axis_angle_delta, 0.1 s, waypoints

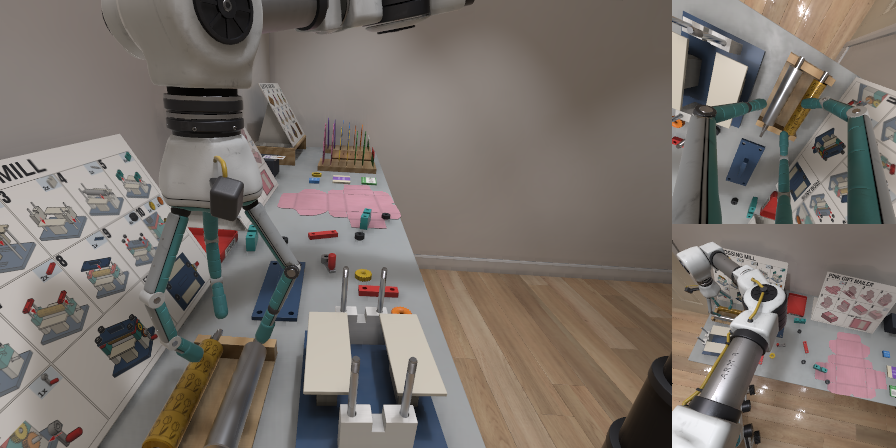R 626 -182 118, -1 0 -100, 91 -42 -1, 60, tips 0 -37 199, 31 18 200, -32 18 200. Base. Camera 633 127 364, -34 -86 -38, -93 35 5

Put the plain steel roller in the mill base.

position: 0.1 0.0 -4.3; rotation: 0.03 -0.29 0.96 2.0; gripper: 6.0; thumb: 0.0 0.0 0.0; index: 0.0 0.0 0.0; middle: 0.0 0.0 0.0
base: 0.0 0.1 0.0
